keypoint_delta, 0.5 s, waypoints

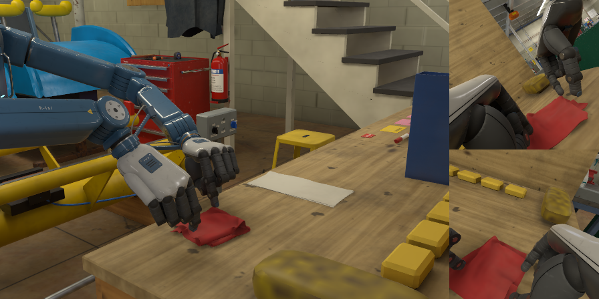R -99 439 962, 20 93 29, 74 5 -67, 27, tips 21 33 177, 21 100 178, 9 62 106, -14 57 94, -30 55 85. L -27 443 1078, 28 81 -52, -40 59 70, 0, tips 30 -63 114, 24 -68 177, 9 -62 106, -14 -57 94, -32 -55 85. Camera 1345, 0 28 96, 100 1 0

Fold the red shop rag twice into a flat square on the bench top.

R496517509505504492515497489t500500500i500500500m500500500r500500500l500500500 L500500500500500500500500500t500500500i500500500m500500500r500500500l500500500
